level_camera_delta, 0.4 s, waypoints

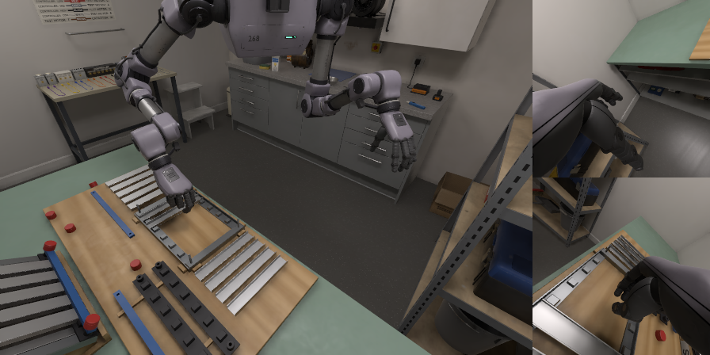R -243 548 586, -3 100 -4, 79 0 -61, 10, tips 15 34 124, 22 59 125, 5 60 125, -11 40 66, -27 37 59. L 377 421 680, 0 100 0, -32 0 95, 96, tips 15 12 123, 26 -105 124, 5 -106 125, -16 -106 122, -40 -102 103. Base. Camera 634, 1 60 80, 100 -2 0

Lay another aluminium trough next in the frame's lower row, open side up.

R614501401503503498500t501500500i500500500m500500500r500500500l500500500 L501500500 B500500500
